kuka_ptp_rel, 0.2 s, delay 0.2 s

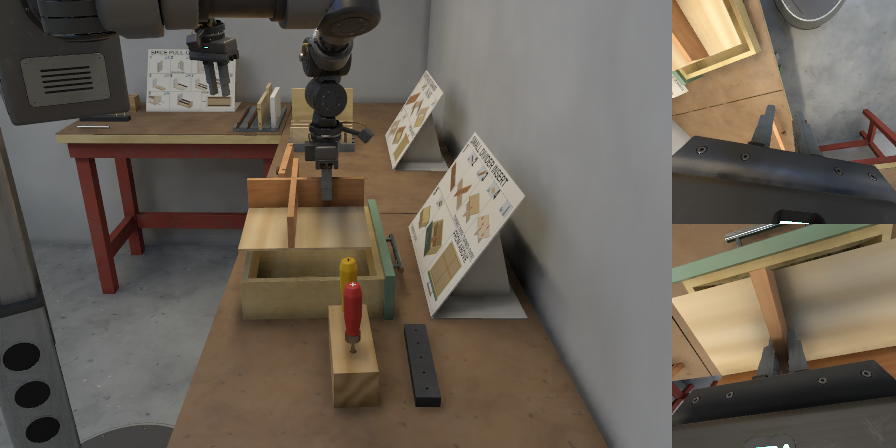R joints 92 18 -121 95 -59 -1 16, 515 -163 1014, 1 0 -100, -49 -87 -1, 12. L joints 115 21 -113 132 -69 4 -132, 414 167 1188, 9 5 -99, -49 87 0, 26. Torso joints 939. Base. Camera -64 -1140 1469, 48 77 -42, 85 -53 0

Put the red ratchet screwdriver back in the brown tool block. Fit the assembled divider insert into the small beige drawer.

R: PTP_REL {A1 -1.55, A2 -0.38, A3 -0.45, A4 -2.03, A5 0.98, A6 -0.34, A7 -1.34}
R: GRIP(0.0)
L: PTP_REL {A1 -0.05, A2 -0.11, A3 -0.01, A4 -0.25, A5 -0.01, A6 0.08, A7 -0.13}
